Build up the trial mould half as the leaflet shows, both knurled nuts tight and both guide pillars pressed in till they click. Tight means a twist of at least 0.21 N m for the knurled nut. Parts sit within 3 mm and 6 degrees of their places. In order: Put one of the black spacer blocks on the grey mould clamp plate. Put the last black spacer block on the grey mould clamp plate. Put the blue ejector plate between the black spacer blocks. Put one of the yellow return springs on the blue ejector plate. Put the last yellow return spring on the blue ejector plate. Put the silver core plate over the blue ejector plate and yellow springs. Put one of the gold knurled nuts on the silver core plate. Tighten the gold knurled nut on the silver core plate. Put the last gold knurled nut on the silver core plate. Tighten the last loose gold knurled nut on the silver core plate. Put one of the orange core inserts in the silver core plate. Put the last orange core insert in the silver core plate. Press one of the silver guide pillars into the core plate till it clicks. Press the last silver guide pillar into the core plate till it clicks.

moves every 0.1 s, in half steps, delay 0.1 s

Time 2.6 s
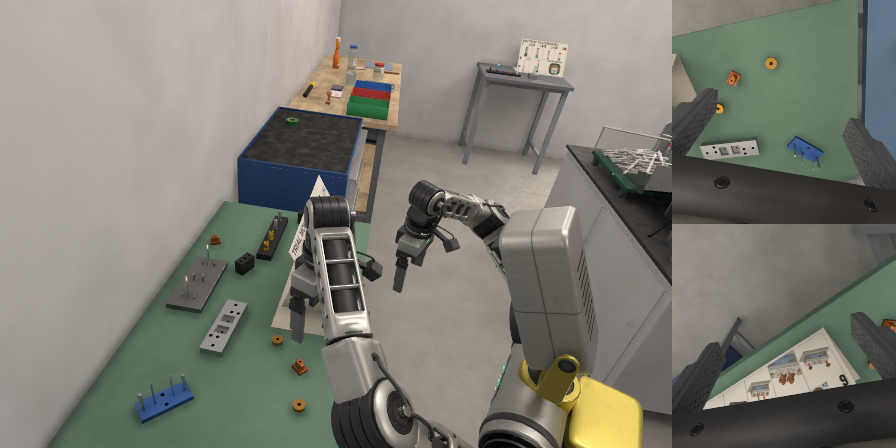C534 R557667448500600500446500416110e610645485 L503645388500600500446500416110e521623327

hold
R500496500 L500496500
R500486500e500486500 L500486500e500486500
R500474500e500472500 L500474500e499472498
R500462500e501462502 L500464500e499462498
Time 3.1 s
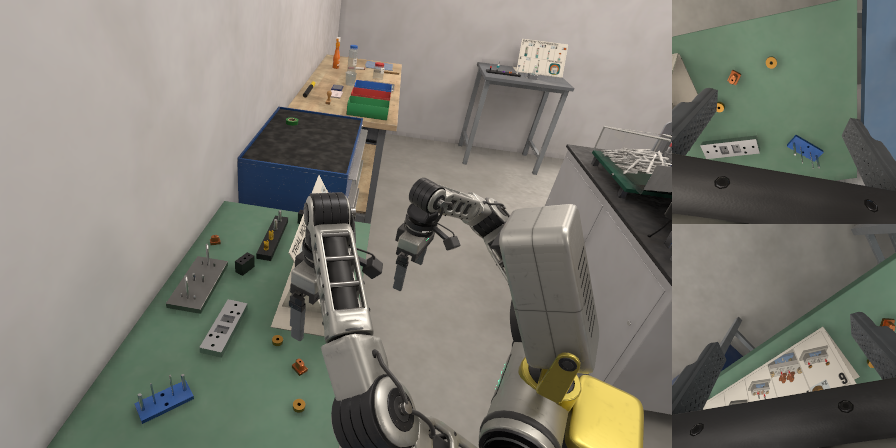C534 R557665448500600500446500416110e610643485 L503643388500600500446500416110e521622327

R500454500e499456498 L500454500e501458502
R500448500e498454497 L500446500e503454505
R500452500e499456498 L500452500e502456503
R500458500e500458500 L500458500e500458500
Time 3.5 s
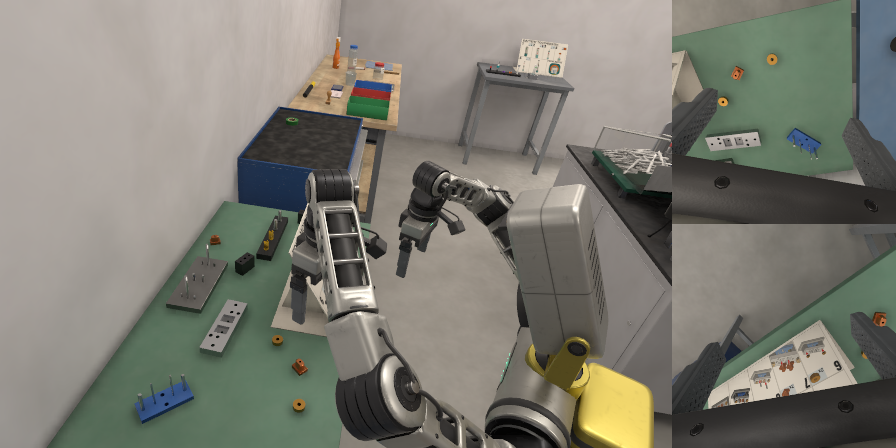C534 R557654448500600500446500416110e610634485 L503632388500600500446500416110e522613327

R500458500e500458500 L500458500e500458500
R500460500e500460500 L500460500e499458498
R500458500e500458500 L500458500e500458500
R500458500e500458500 L500458500e500458500
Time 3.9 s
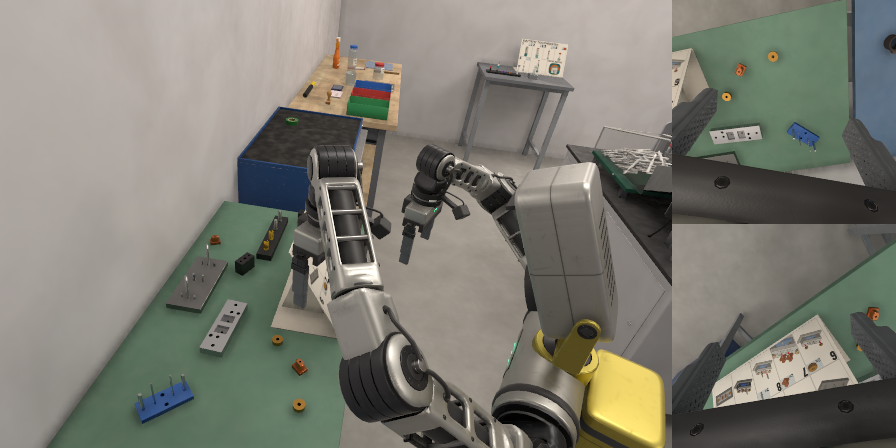C534 R557645448500600500446500416110e610625485 L503623388500600500446500416110e522604327

R500460500e500458500 L500460500e500458500
R500460500e500458500 L500460500e500460500
R500460500e500460500 L500460500e500460500
R500460500e500460500 L500460500e500460500
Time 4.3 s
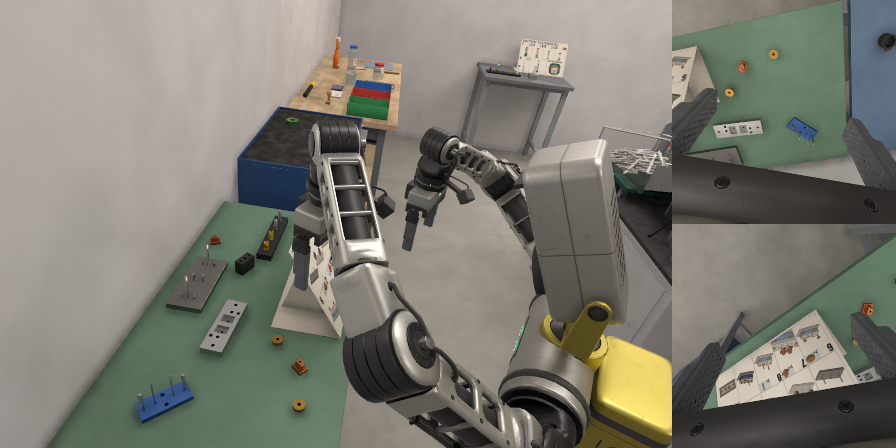C534 R557636448500600500446500416110e610616485 L503614388500600500446500416110e522595327

R500462500e500460500 L500462500e499460498
R500468500e501462502 L500468500e498462497
R500478500e502472503 L500478500e497470495
hold
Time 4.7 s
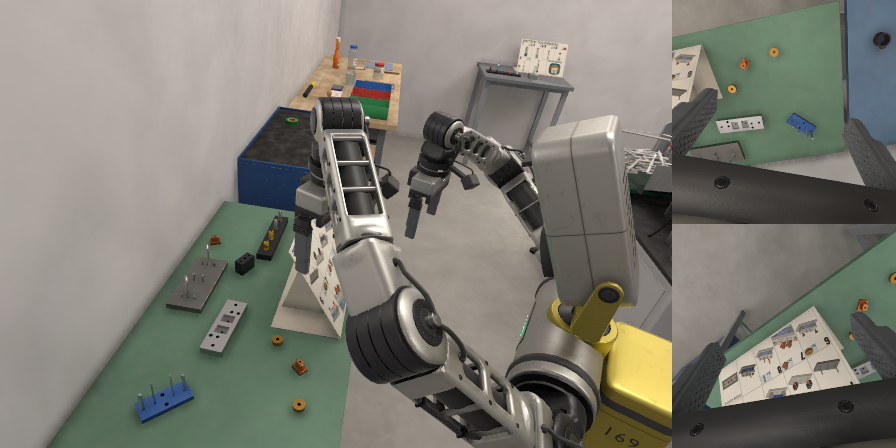C534 R557628448500600500446500416110e610607485 L503607388500600500446500416110e521586327

hold
hold
hold
L500498500
hold
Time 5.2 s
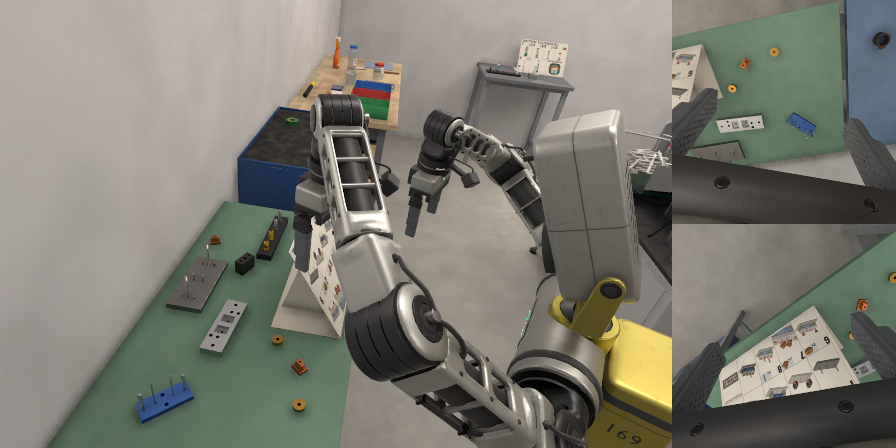C534 R557628448500600500446500416110e610606485 L503606388500600500446500416110e521585327

B501500495
B502500487
B504500477
R501500502 B505500468
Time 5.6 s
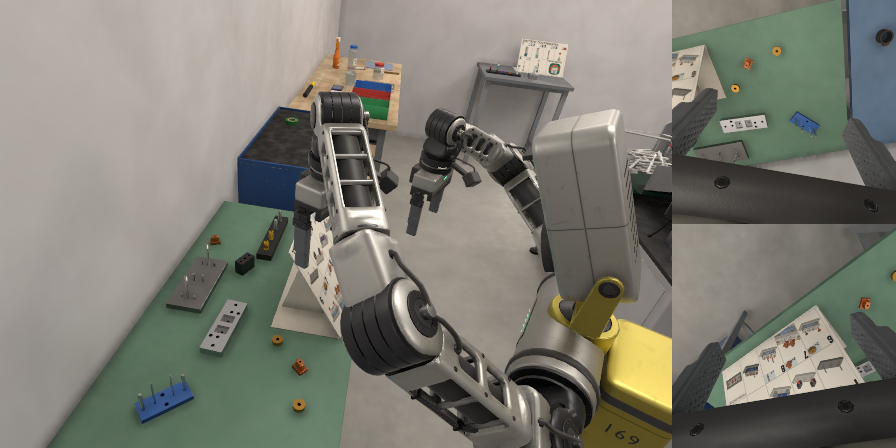C534 R559628450500600500444500417110e612606485 L503606391500600500444500417110e520584328

L499500503 B507500460
R501500502 B508500452
L501500502 B509499444
R501500502 B510499437
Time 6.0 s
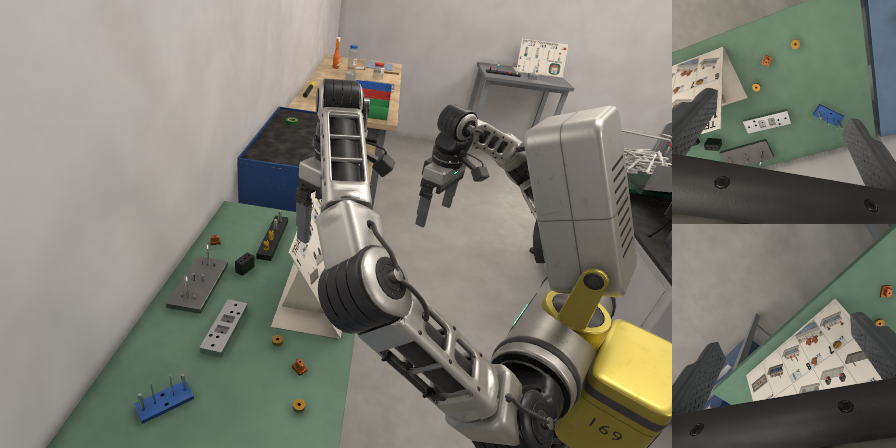C534 R568628459500600500434500425110e623606487 L505606408500600500434500425110e514584342

B511499432
B512499428
B513499424
L502500501 B513499420
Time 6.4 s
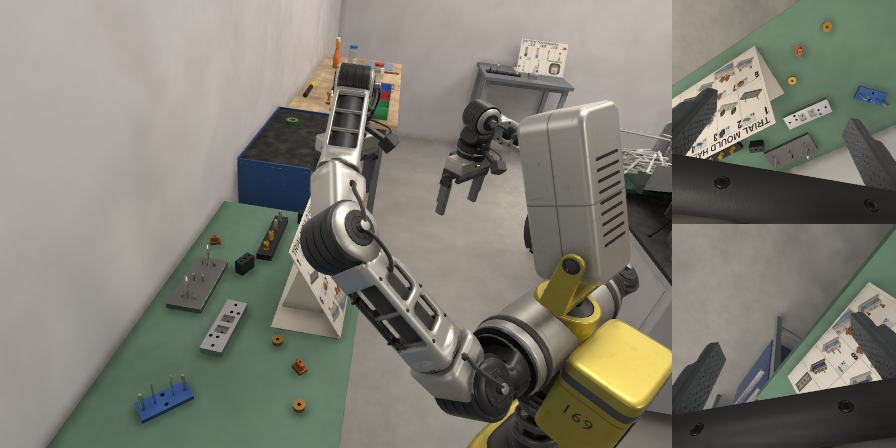C534 R584628471500600500420500440110e644606486 L512606434500600500420500440110e507584367

R502500501 B513499419
L502498501 B513499419
B513499419
B513499421
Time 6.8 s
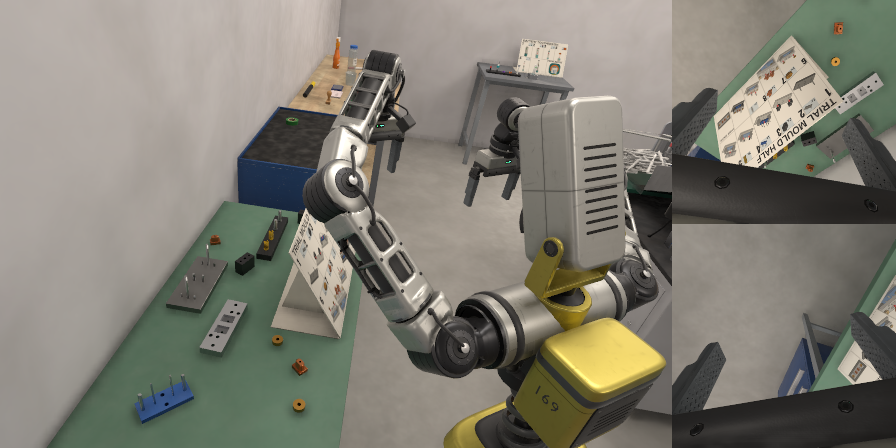C534 R606628480500600500408500462110e668606480 L527606462500600500408500462110e506584397

B513499424
B512500428
B511500432
B510499438
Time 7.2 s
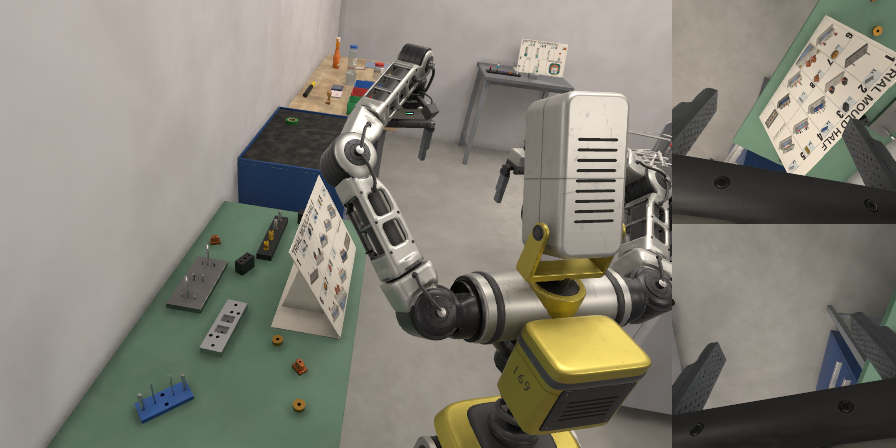C534 R627628483500600500401500484110e688606469 L546606483500600500401500484110e512584426

B509499445
R500500500 L500500500 B507500453
B506500461
L496500498 B505500469
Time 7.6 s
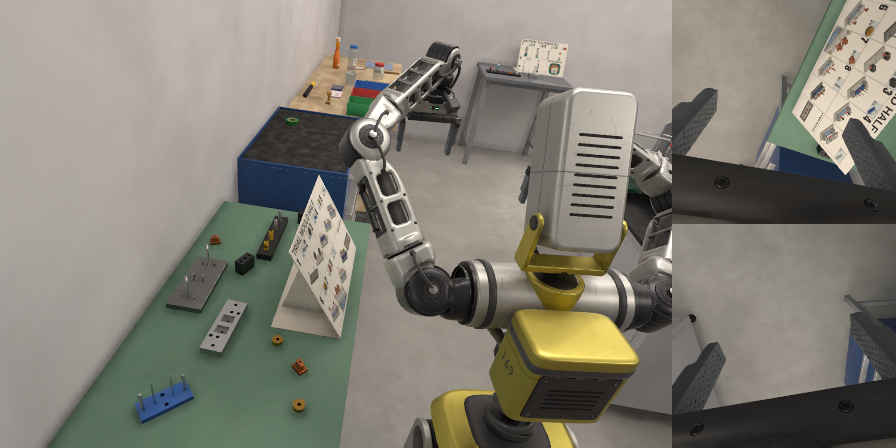C534 R641628482500600500400500498110e701606458 L561606494500600500400500498110e520584445

R498500500 B504500478
B502500487
L496500498 B502500496
R498498500 B508500500
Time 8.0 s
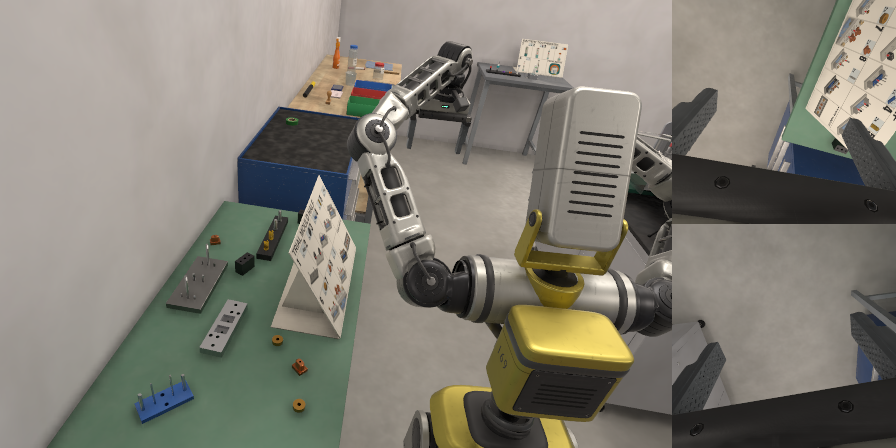C534 R648628481500600500400500506110e706606453 L569606499500600500400500505110e524584453

B519500501
L502502506 B531500500
B541500500
B550500500
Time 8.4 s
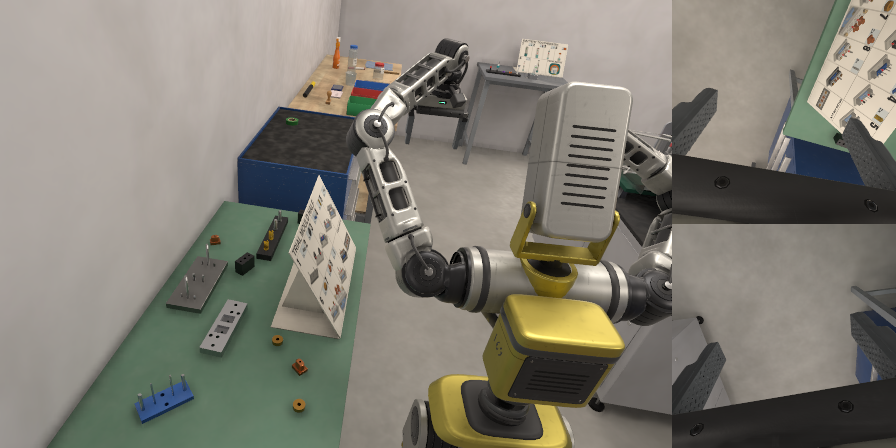C534 R648628491500600500400500505110e706606461 L569606508500600500400500505110e524584460

B557500500
B562500501
B565500501
B566500501
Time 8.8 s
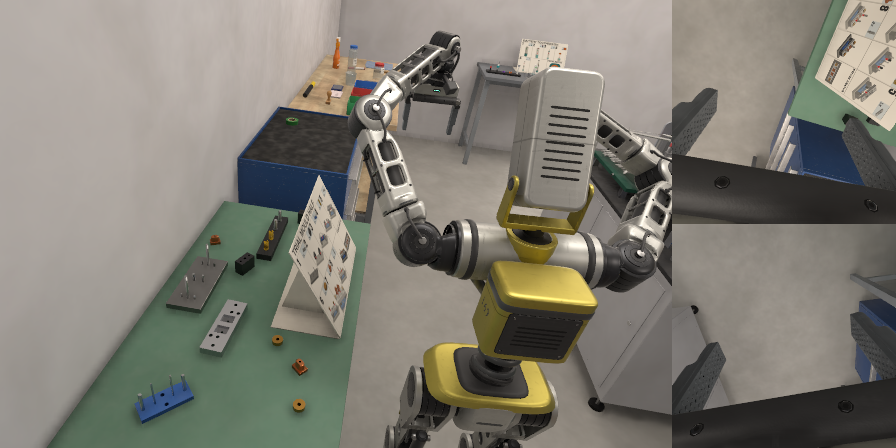C534 R649628516500600500400500505110e707606485 L570606534500600500400500505110e525584484

B565500500
B563500500
B558500500
B552500501
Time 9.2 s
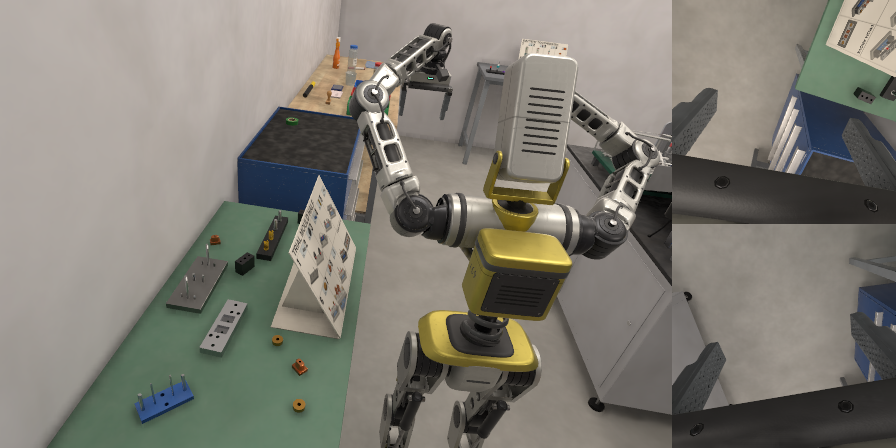C534 R650628541500600500400500505110e708606513 L571606559500600500400500505110e527584513

B543500501
B534500500
B524500500
B513500500
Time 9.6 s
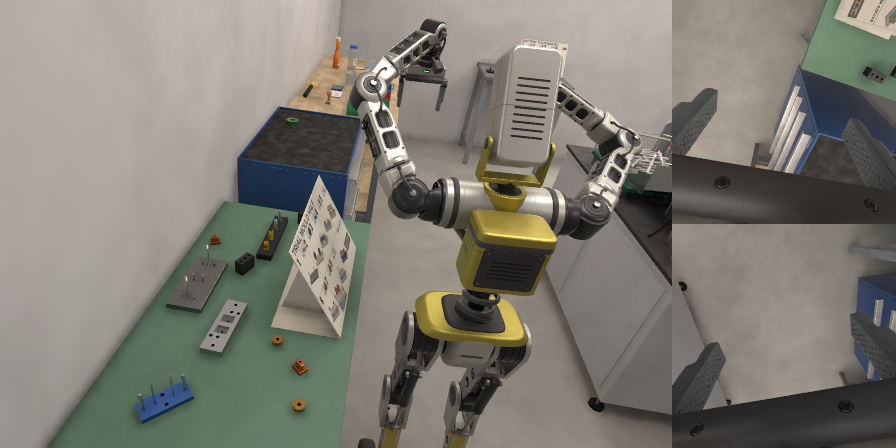C534 R651628561500600500400500505110e709606533 L572606578500600500400500505110e528585532

B503500502
B500500506
B502500512
B504500519
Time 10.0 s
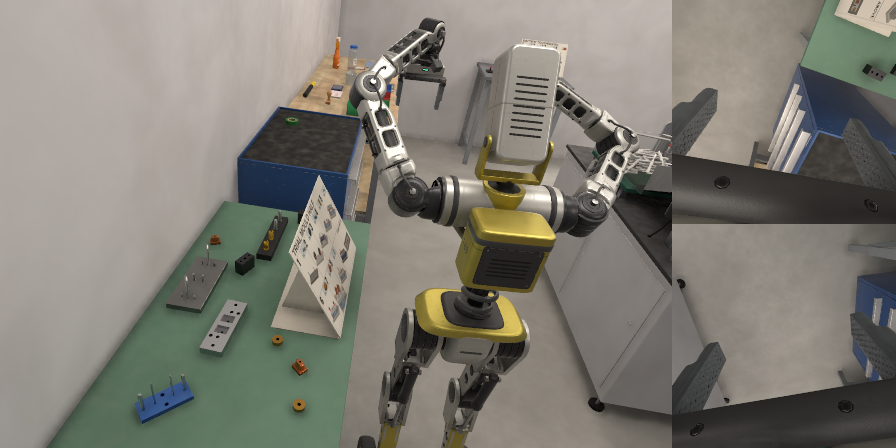C534 R650628564500600500400500504110e709606537 L571606580500600500400500504110e527585535

B506500526
L498500500 B507500532
R498500498 B508500538
L498500500 B509500544
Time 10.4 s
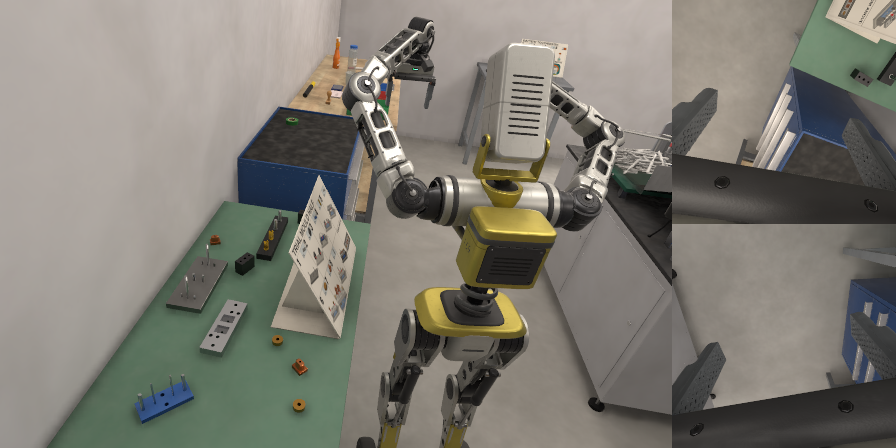C534 R644628569500600500400500497110e704606546 L564606580500600500400500497110e523584530

B510501550
B511501555
R498500500 B511501559
L498500500 B512500564
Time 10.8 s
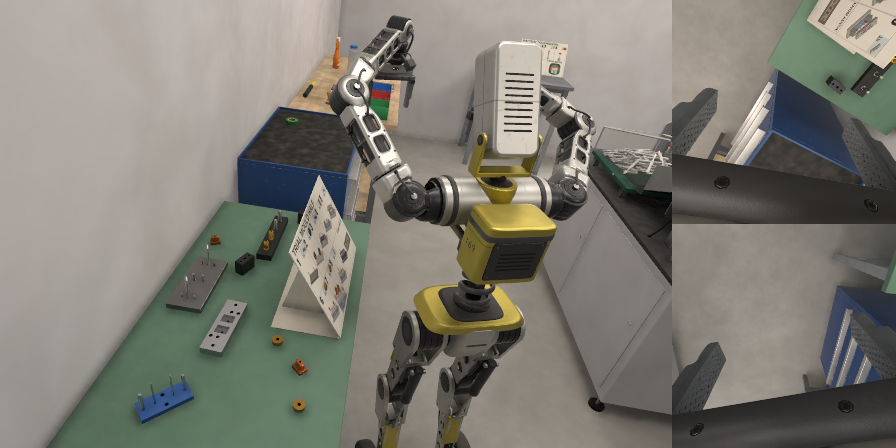C534 R626628578500600500402500480110e691606563 L545606575500600500402500480110e515585521

B513501568
B514501572
R497500501 B515501576
B516501579
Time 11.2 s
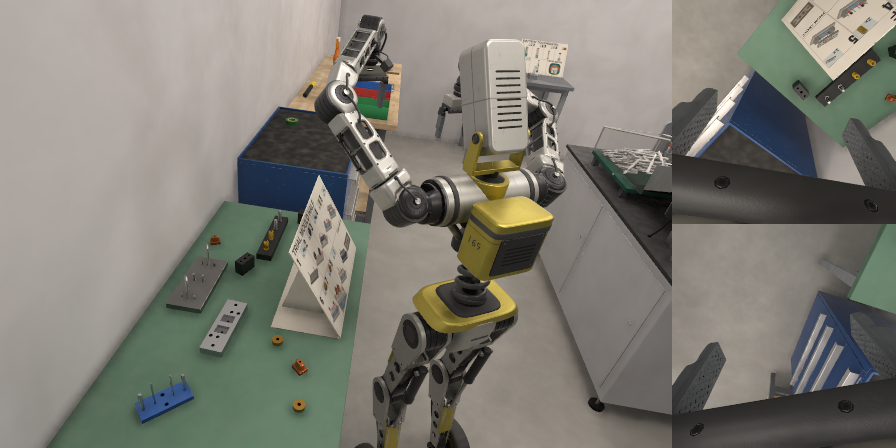C534 R603628585500600500408500460110e671606583 L525606564500600500409500460110e506585506

L501500498 B516501581
B516501582
B516501583
B516501584
